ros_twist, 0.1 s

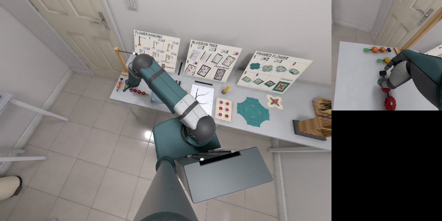R 601 357 51, -5 17 -98, 95 31 0, 20, tips 15 22 124, 15 71 126, 6 44 74. Base. Camera -5 160 915, 35 -8 -93, -22 -97 0

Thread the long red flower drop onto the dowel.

twist: {linear: {x: -0.011, y: 0.052, z: -0.085}, angular: {x: -0.01, y: 0.01, z: 0.06}}
gripper: {position: 0.014}
thumb: {thumb_x: 0.001, thumb_y: 0.023, thumb_z: 0.000}
index: {index_x: 0.001, index_y: -0.024, index_z: 0.000}
middle: {middle_x: 0.000, middle_y: 0.000, middle_z: 0.000}
cmd_vel: {linear: {x: 0.000, y: 0.000}, angular: {z: 0.00}}
